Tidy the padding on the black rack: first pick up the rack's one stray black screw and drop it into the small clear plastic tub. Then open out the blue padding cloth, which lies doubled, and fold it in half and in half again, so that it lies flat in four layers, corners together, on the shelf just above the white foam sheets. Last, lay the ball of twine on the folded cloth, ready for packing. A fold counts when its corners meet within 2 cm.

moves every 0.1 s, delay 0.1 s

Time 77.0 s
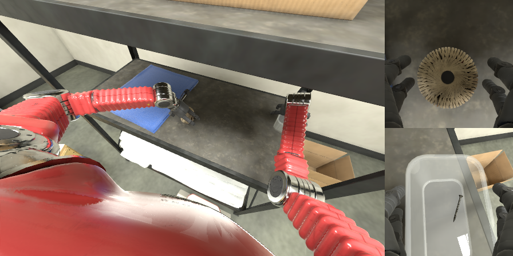C554 R628632368551577539574484435119t518433647i518568647m482581644r482419644e569600269 L493633370535586536571500430105t518561647i518440647m482439647r482561647e395572324 E525554

Rm500494502r500505502 Lt500492500i500508500m500508500r500492500
Rm500493502r500507502 Lt500490500i500510500m500510500r500490500
Rm500493502r500506501 Lt500491500i500511500m500512500r500489500
Rm500494501r500505501 Lt500494500i500512500m500512500r500488500
Rm500495501 Lt500495500i500512500m500512500r500488500
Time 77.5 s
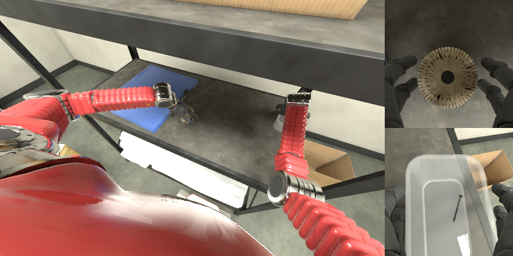C554 R628632368551577539574483435118t518433646i518567647m482575646r482426646e569600269 L493633370535586536571500430082t518549647i518451647m482451647r482549647e395572324 E525554

Rr500502500 Lt500495500i500511500m500511500r500488500
Lt500494500i500505500m500505500r500495500
Lt500493500i500505500m500499500r500501500
Rm500500501 Lt500492500i500503500r500501500
Rr500499501 Lt500499500i500505500m500505500r500494500
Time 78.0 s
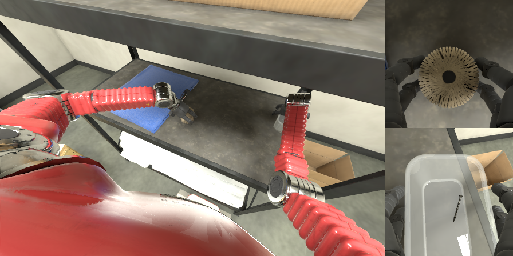C554 R628632367551577539574484435118t518433647i518567647m482571647r482428646e569600269 L493633370535586536571500430063t518541647i518462647m482459647r482541647e395572324 E525554

Rm500501501 Lt500498500i500510499m500512499r500488499
Rr500499501 Lt500495499i500514497m500516498r500484498
hold
Rm500497501 Lr500484498
Rm500496501 Li500511498
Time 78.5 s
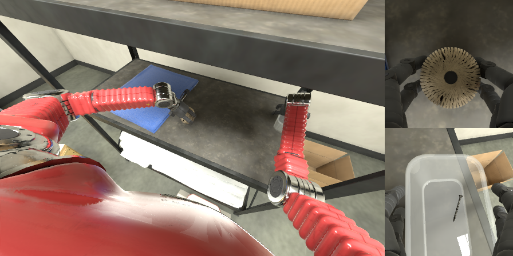C554 R628632367551577539574483435118t518433647i518567647m482576646r482425646e569600269 L493633370535586536571500430057t518538646i518465646m482462647r482541647e395572324 E525554

Rr500503501
Rm500496501
R500498499t500495500i500505500m500497501 L498497500
R500491498t500494500i500506500 L490489502500499500500
R499481498t500496500i500504500 L479480506500497500500
R495468496t500497500i500503500m500500501 L466479510500494500500
R491459493t500501500i500499500m500499499 L456484513500491500500
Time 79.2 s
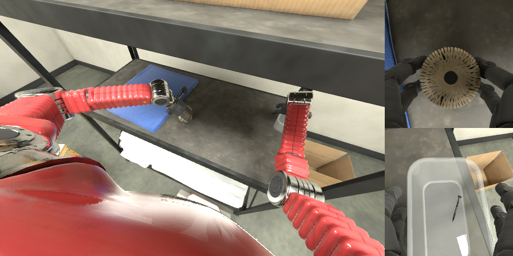C555 R628627367551577539574483435126t518428646i518573647m482572647r482427647e568599269 L487628372534587537573500432057t518538646i518465646m482462647r482541647e388566322 E525554

R485458487501497499500r500502499 L452492515500489500500
R478462481502493499500t500503500m500500499r500501499 L451497517500488500500
R470477474503489498500t500505500i500496500m500498499r500503499e487523474 L450499518500488500500
R464492469504485497500t500506500i500493500m500495500r500505500 L450498518500488500500
R462501467505483496500t500508500i500491500m500491500r500508500 L452498516500488500500
